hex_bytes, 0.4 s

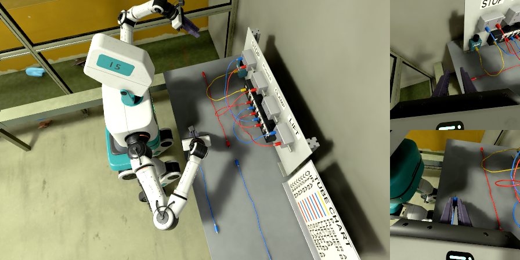R -49 1199 567, -12 75 65, 98 0 19, 14. L -25 1011 1091, 66 75 6, 9 0 -100, 33. Base. Camera 2109, -3 90 44, 100 3 0

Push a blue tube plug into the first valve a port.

9D38F96DD6D280394DFFF800800800800800800BD6800800800
